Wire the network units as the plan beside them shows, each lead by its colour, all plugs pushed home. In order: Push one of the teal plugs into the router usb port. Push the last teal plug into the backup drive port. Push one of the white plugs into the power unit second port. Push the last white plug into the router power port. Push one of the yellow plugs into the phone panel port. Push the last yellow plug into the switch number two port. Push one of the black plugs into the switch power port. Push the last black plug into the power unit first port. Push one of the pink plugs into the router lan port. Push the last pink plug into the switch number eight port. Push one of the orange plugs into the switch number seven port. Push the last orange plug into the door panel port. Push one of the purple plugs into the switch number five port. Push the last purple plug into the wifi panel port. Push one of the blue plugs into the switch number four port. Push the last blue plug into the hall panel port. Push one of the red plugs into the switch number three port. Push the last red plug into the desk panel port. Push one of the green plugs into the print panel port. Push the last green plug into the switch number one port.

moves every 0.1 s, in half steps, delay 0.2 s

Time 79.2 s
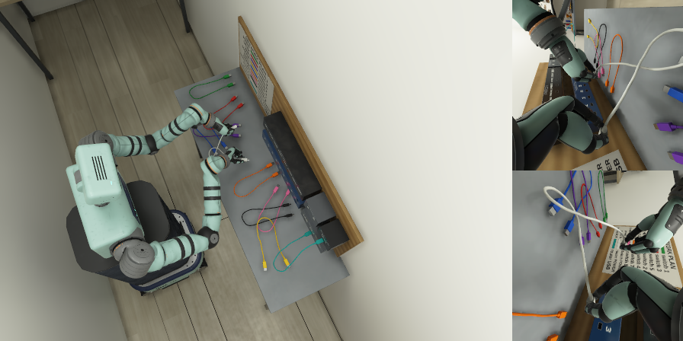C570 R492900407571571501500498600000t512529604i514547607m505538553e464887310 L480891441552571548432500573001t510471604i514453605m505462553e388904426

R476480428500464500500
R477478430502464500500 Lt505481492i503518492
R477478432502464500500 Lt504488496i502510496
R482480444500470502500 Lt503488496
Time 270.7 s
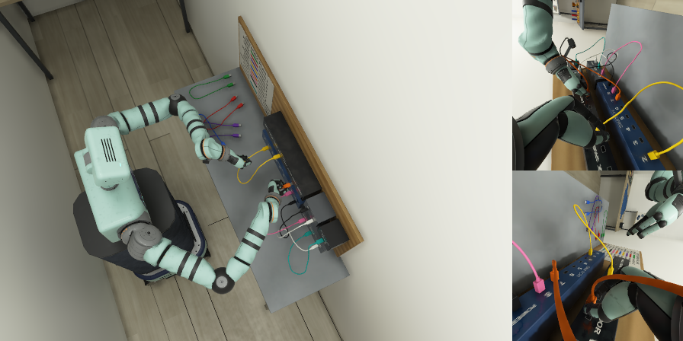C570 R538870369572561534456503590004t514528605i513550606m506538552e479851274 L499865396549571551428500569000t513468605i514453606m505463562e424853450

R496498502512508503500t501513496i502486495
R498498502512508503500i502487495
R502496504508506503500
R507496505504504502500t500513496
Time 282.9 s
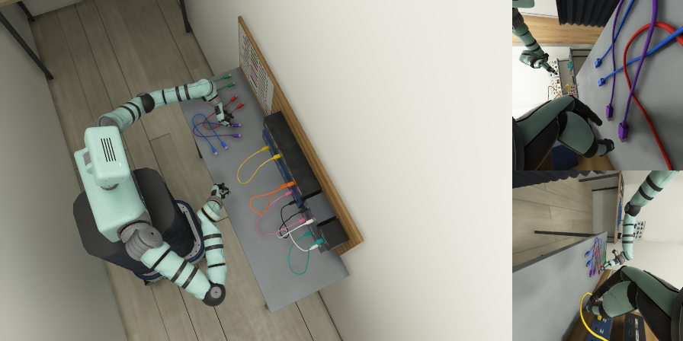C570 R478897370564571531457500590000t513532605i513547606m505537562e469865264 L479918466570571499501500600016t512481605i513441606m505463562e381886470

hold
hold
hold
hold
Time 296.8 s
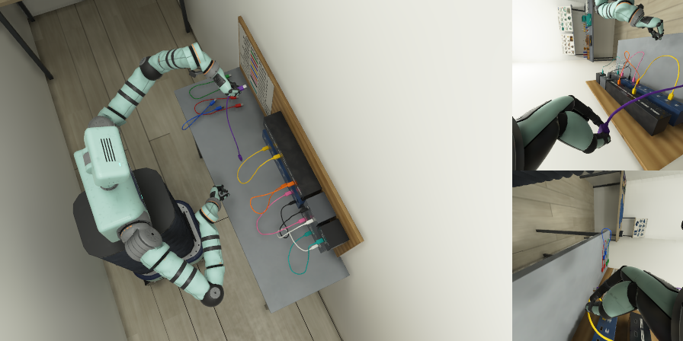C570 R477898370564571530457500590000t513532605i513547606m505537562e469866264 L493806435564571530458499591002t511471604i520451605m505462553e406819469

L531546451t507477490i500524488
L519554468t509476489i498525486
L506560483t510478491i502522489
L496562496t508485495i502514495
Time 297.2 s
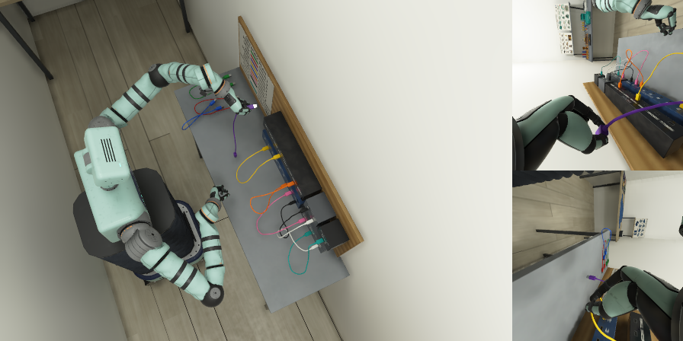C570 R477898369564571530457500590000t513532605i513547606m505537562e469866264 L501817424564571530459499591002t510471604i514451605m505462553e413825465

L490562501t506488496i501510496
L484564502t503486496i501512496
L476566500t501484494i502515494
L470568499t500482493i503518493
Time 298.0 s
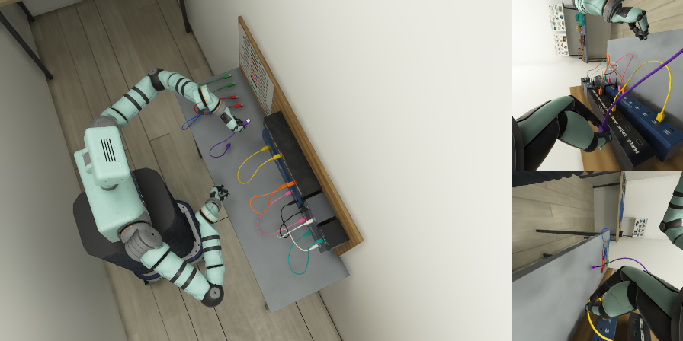C570 R477898370564571530457500590000t513532605i513547606m505537562e469866264 L492847424564571529459500591003t516471604i513450605m505462553e404844474

L462572502
L467572509
L470572517
L472570523t500478491i504522490
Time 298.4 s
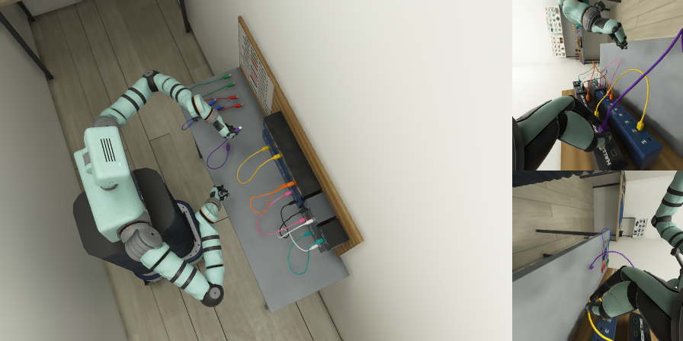C570 R477898370564571530457500590000t513532605i513547606m505537562e469866264 L485864424564571529459500591002t515471604i513450605m505462553e395854478

L473568529t501477489i505524488
L473568531t500478491i504522490
L473570531t499486495i502515494e450544503
L473572531t498490497i502512496
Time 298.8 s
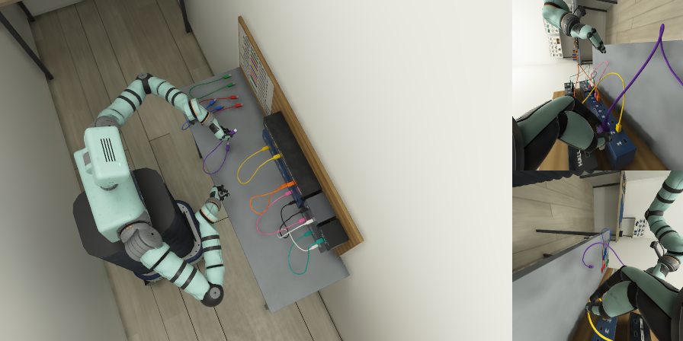C570 R477898370564571530457500590000t513532605i513547606m505537562e469866264 L479880431564571529459500591002t515471604i513450605m505462553e385863481

L473572529
L473574529t499489496
L473574531t500488496
L475574531
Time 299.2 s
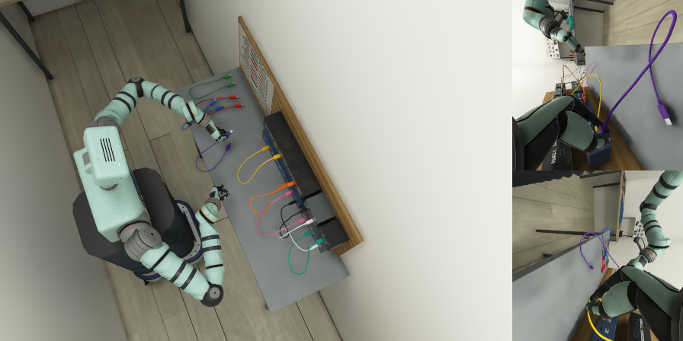C570 R477898370564571530457500590000t513532605i513547606m505537562e469866264 L474896437564571529459500591004t513472605i513450605m505462553e374871481

L475572531
L475568529
L476560525
L480550520
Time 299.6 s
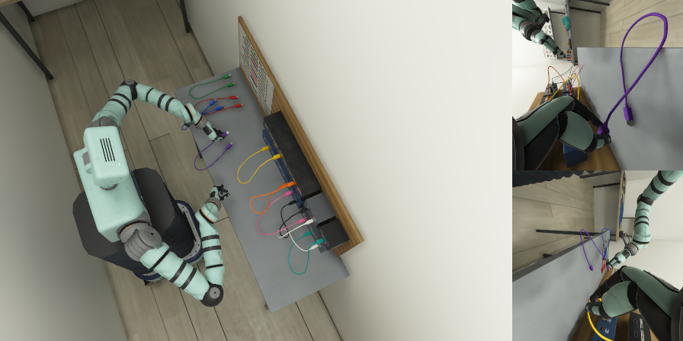C570 R477898370564571530457500590000t513532605i513547606m505537562e469866264 L468913444564571529459500591003t513472604i513450605m505462553e365876480

L489526513
L494506505
L498498498
hold
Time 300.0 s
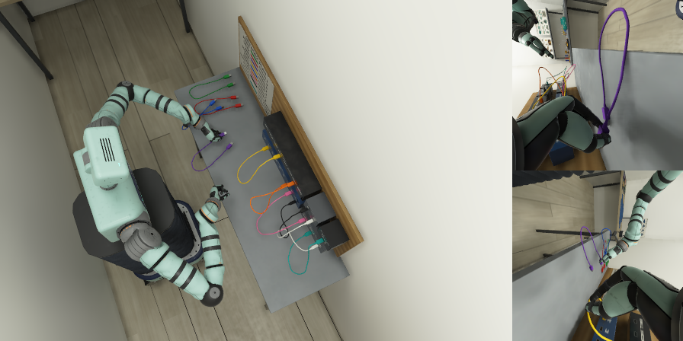C570 R477898370564571530457500590000t513532605i513547606m505537562e469866264 L466920447564571529459500591003t513472604i513450605m505462553e362877480

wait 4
L500496500
hold
hold
hold
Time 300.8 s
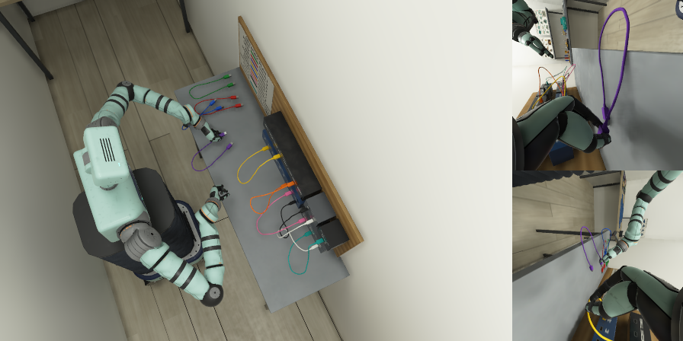C570 R477898370564571530457500590000t513532605i513547606m505537562e469866264 L466920448564571529459500591003t513472604i513450605m505462553e362877480

Re492522501
Re478554502
Re465576508
Re457584512
Re452588521
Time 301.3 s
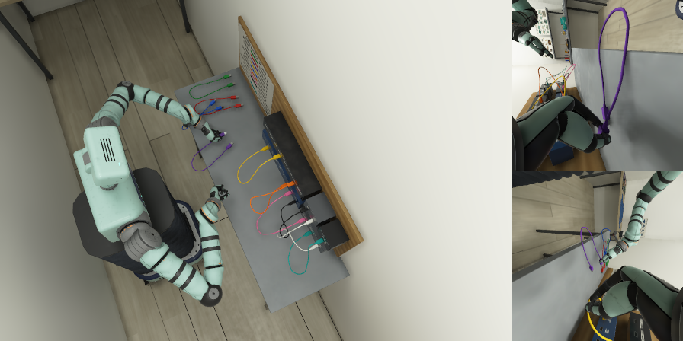C570 R477898370564571530457500590000t513532605i513547606m505537562e464876265 L466920448564571529459500591003t513472604i513450605m505462553e362877480

Re449586529
Re462558524
hold
hold
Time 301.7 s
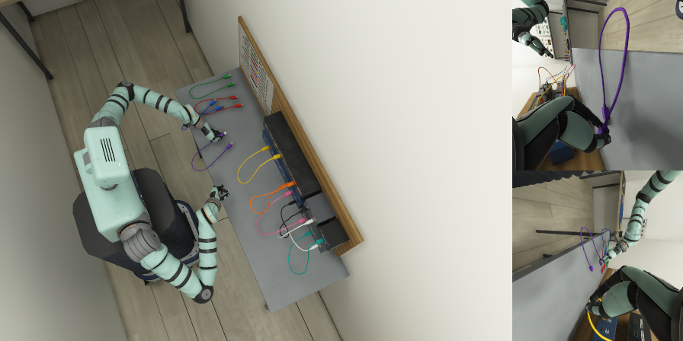C570 R477898370564571530457500590000t513532605i513547606m505537562e455892269 L466920448564571529459500591003t513472604i513450605m505462553e362877480

R492500521500496500500 L505482514
R483504548500490500500 L511470531500496500500
R475506573500484500500 L513476549500490500500
R467508588500482500500e519522585 L512488561500486500500
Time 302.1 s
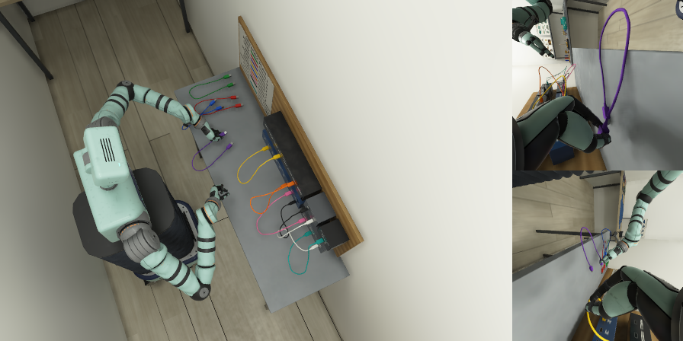C570 R476898373563571531455500589000t513532605i513547606m505537562e456894274 L467918450564571529458500591003t513472604i513450605m505462553e363874481

R465510594500480500500e513522591 L510492559500486498500
R468514596500480500500t500498500i500502500 L507492550500488498500
R476518595502480500500t500493500i499507500 L503494526502492500500
R486524594502480500500t500488500i499513500 L501496506
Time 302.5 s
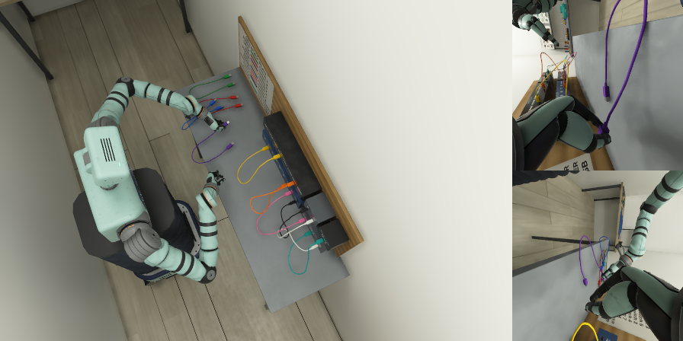C570 R470901393558571539443501582000t513532605i513547606m505537562e460898294 L470916462561571535450500587003t513472604i513450605m505462553e363871482

R497532593502480500500
R509538590500482500500e504492574
R515542587500482502500e501488572
R518542581502484500500 L498496498
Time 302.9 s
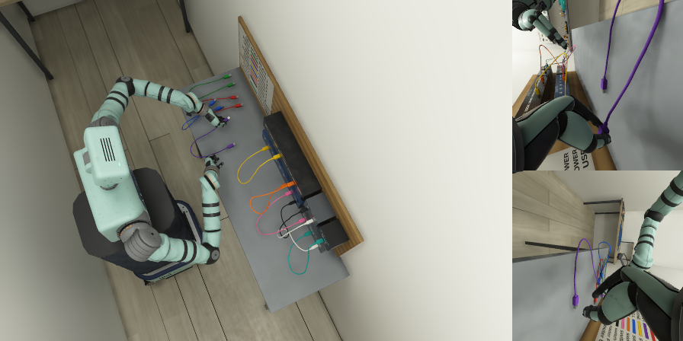C570 R468909417551571548431501572015t513521605i513559606m505537562e462897311 L470915465560571537448500585003t513472604i513450605m505462553e363871482

R519536566502486500500
R515524549502490500500
R508510523
hold
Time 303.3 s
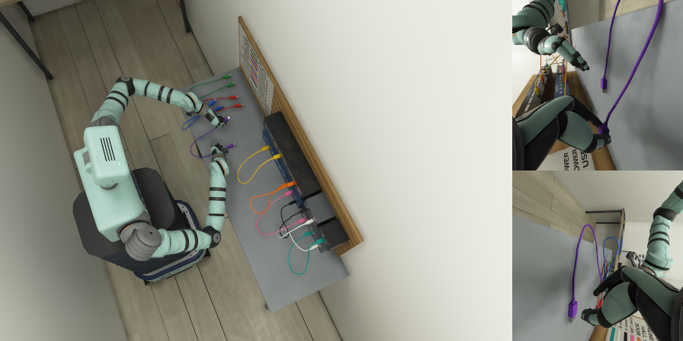C570 R472917431546571553424501565016t513520605i513560606m505537562e462893324 L470915465560571537448500585003t513472604i513450605m505462553e363871482

hold
hold
R500498498
R500500500500504500500
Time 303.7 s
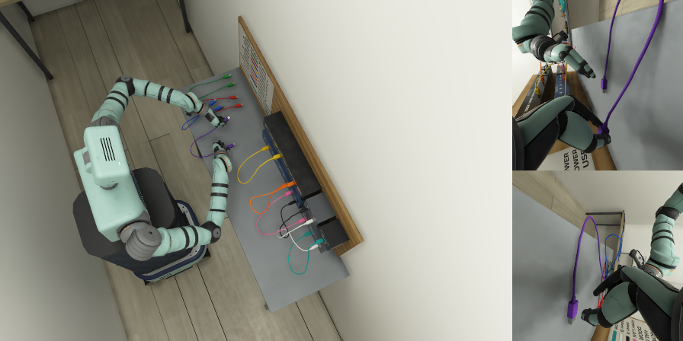C570 R472918433546571554423500564016t513520605i513560606m505537562e462893325 L470915465560571537448500585003t513472604i513450605m505462553e363871482

R502502502500510500500
R502504504500514500500
R504504504500518500500
R504506502500520500500e495504507
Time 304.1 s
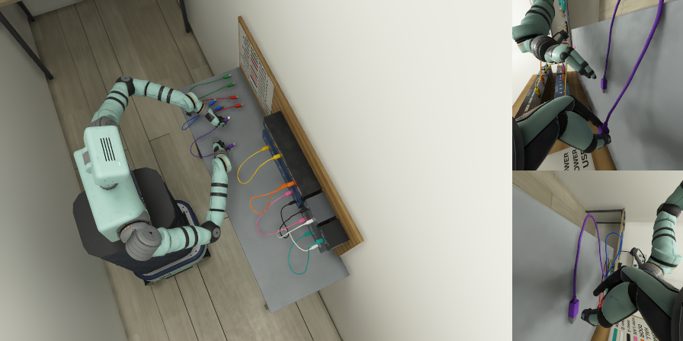C570 R473919434548571552427500568016t513520605i513560606m505537562e461894326 L470915465560571537448500585003t513472604i513450605m505462553e363871482

R502506504500518500500
R502506504502518500500
R502506504502520500500
R502508504500518498500
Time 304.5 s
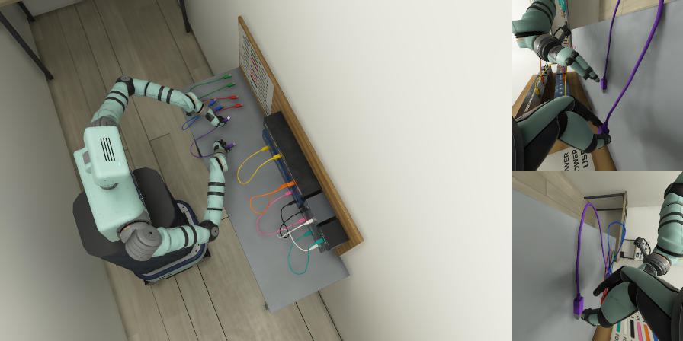C570 R474921435554571544437500577016t513520605i513560606m505537562e458896327 L470915465560571537448500585003t513472604i513450605m505462553e363871482

R504508504500518498500
R504512504500516500500t500507500i500494500
R506522503
R506520503t500507500i500493500
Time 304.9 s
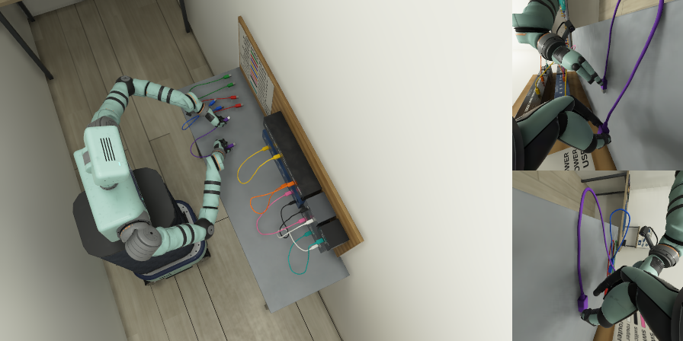C570 R476924437561571536449500586015t513521605i513559606m505537562e453899330 L470915465560571537448500585003t513472604i513450605m505462553e363871482

Rt500506500i501493500 L500496496
R498498498t500506500i501493500
Rt501505498i501494498
Rt501512495i502488495m500500498
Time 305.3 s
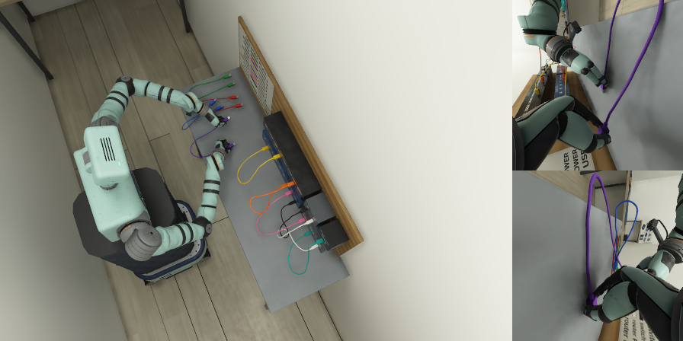C570 R477927437561571535450500587005t512527605i513553606m505537562e452899331 L470915465560571537448500585003t513472604i513450605m505462553e363871482

Rt502519492i503482492m500500497
Rt501513495i502487495
Rt501511496i502489496m500500497
hold
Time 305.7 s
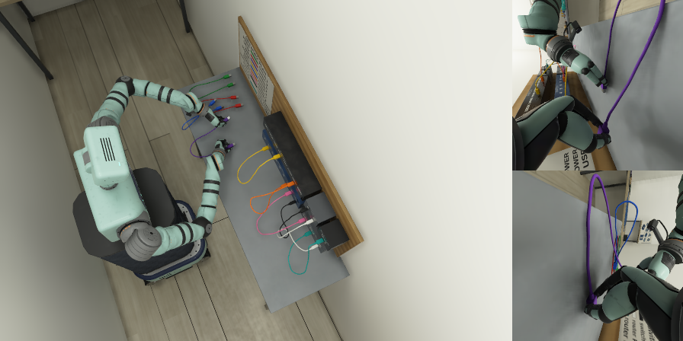C570 R476927437561571535450500587003t513529604i513551605m505537560e452900331 L470915465560571537448500585003t513472604i513450605m505462553e363871482

Rt501512496m500500497
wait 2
Rm500500498
hold
R500496496
Rm500500498
R500498496
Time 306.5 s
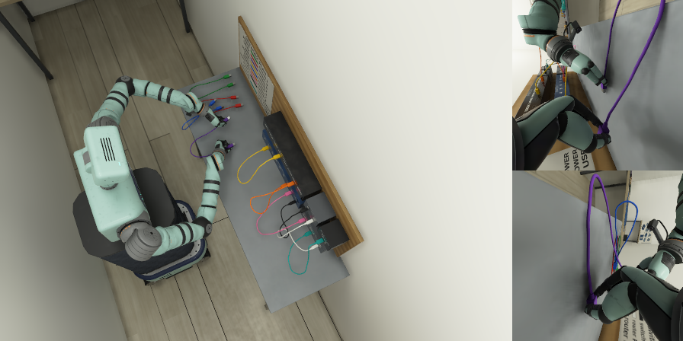C570 R476927437561571535450500586003t513528604i513551605m505537555e452900331 L470915465560571537448500585003t513472604i513450605m505462553e363871482

hold
hold
R495478494500502500500
R491456489e521486492
R482436478e542474480
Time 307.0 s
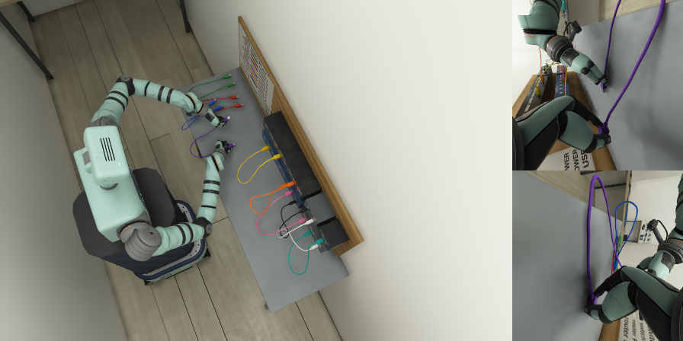C570 R476927437561571535450500587003t513528604i513551605m505537554e452900330 L470915465560571537448500585003t513472604i513450605m505462553e363871482

R474422464500504500500t502513496i502487496m500501499e542474474 L497494494
R481412454500508500500t502516494i502485494e532482475 L490478479500504500500e494498501
R494410446500510500500t503518493i503482493e524488477 L478456462500508500500
R506412439500510500500t503521492i504480491e522488476 L470440445500510500500
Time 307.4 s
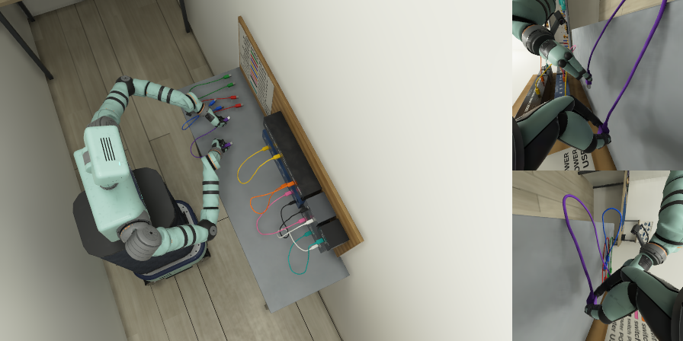C570 R472910430562571533453500588003t513529604i513551605m505538553e460895325 L469914463560571536449500586003t513472604i513450605m505462553e362871482

R511418434500510500500t503523491i504477490 L471432429500512500500t501486495i503515494
R518424426500510500500t503525489i505475488 L479434414498512502500t501483494i503517493
R522430417500510500500 L490440406498510504500t502480492i504520491
R525434413498510500500 L508448401496506504500t503478491i504522490
